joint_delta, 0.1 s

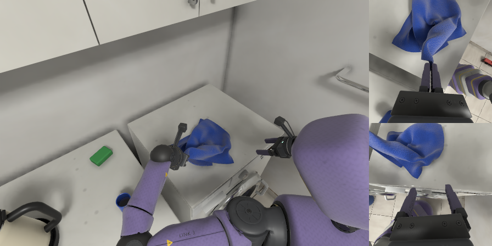R joints 85 37 -77 125 -122 59 36, 371 39 125, 43 61 -66, 82 -57 0, 60. L joints 85 119 -74 126 -71 56 -18, 280 336 137, 55 -24 -80, -40 -92 1, 3. Torso joints 314. Camera -95 271 707, 69 11 -72, 13 -99 -3

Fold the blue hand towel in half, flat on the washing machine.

R494486495491486500504500 L496511460467518497421497
